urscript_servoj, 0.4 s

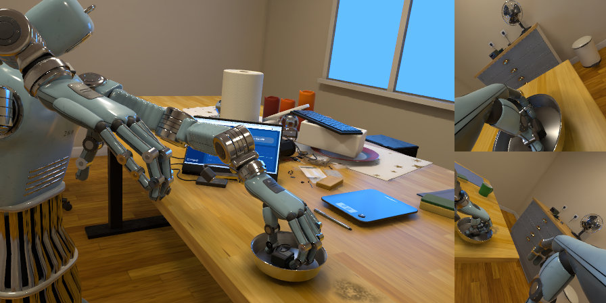R joints 117 115 -80 115 -91 59 -148, 570 -362 222, 0 0 -100, 100 0 0, 108, tips 16 23 126, 25 155 127, 7 155 127, -11 156 122, -28 156 103. L joints 96 14 -48 47 43 -55 28, 795 -139 32, 0 0 -100, -91 41 0, 46, tips 16 -58 128, 25 -120 128, 7 -121 128, -11 -117 123, -28 -122 107. Torso joints 180. Camera 863 -849 437, -26 92 -28, 95 29 8
servoj([2.0383, 2.0114, -1.3899, 2.0145, -1.5836, 1.0345, -2.5835]) # right
rq_move(0) # right
set_thumb([0.016, 0.023, 0.126]) # right
set_index([0.025, 0.155, 0.127]) # right
set_middle([0.007, 0.155, 0.127]) # right
set_ring([-0.011, 0.156, 0.122]) # right
set_little([-0.028, 0.156, 0.103]) # right
servoj([1.6789, 0.2450, -0.8438, 0.8175, 0.7461, -0.9559, 0.4814]) # left
rq_move(146) # left
set_thumb([0.016, -0.058, 0.128]) # left
set_index([0.025, -0.120, 0.128]) # left
set_middle([0.007, -0.121, 0.128]) # left
set_ring([-0.011, -0.117, 0.123]) # left
set_little([-0.028, -0.122, 0.107]) # left
set_torso([0.180])

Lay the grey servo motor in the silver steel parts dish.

servoj([2.0389, 2.0104, -1.3894, 2.0145, -1.5835, 1.0347, -2.5832]) # right
servoj([1.6790, 0.2466, -0.8443, 0.8190, 0.7454, -0.9587, 0.4819]) # left
rq_move(108) # left
set_thumb([0.016, -0.049, 0.127]) # left
set_index([0.025, -0.129, 0.127]) # left
set_middle([0.007, -0.129, 0.127]) # left
set_ring([-0.011, -0.129, 0.122]) # left
set_little([-0.028, -0.131, 0.106]) # left
